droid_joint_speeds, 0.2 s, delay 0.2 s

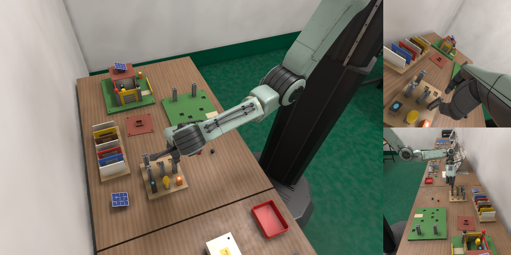R joints 18 24 68 -36 -102 103, 539 -276 930, 0 -1 -100, -57 -82 1, 15, tips 19 32 148, 20 80 150, 8 52 89, -13 48 80. Torso joints 828. Base. Camera 914 95 1675, -52 -41 -75, -63 78 1

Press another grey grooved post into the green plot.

[0.02, -0.01, -0.01, 0.04, 0.04, 0.02, 0.87, 0.000, 0.000, 0.000, 0.000, 0.000, 0.000, 0.000, 0.000, 0.000, 0.000, 0.000, 0.000, 0.000, 0.000, 0.000, 0.00]
